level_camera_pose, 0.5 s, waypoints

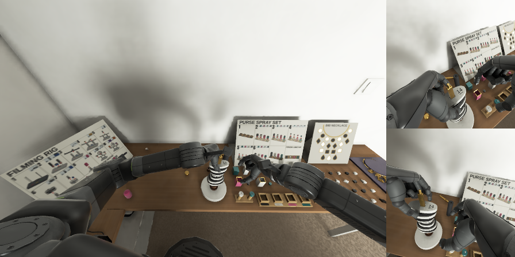R 204 495 284, -46 89 7, 14 0 99, 43, tips 15 7 125, 15 86 125, 7 44 74, -10 40 66, -22 39 59. L 112 485 320, 43 90 -8, -19 0 -98, 32, tips 16 -14 124, 15 -79 125, 6 -44 69, -10 -41 61, -21 -40 55. Base. Head 15 42. Camera 1496, 0 66 75, 100 0 0
R551624321454589507514500599043t500500500i500500500m500500500r500500500l500500500 L528621330543590492481500402032t500500500i500500500m500500500r500500500l500500500 B500500500 E500500

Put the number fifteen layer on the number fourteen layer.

Rt501500500 L524617331543590492481500402033t499501500m500501505r500501504l500500504 E501500
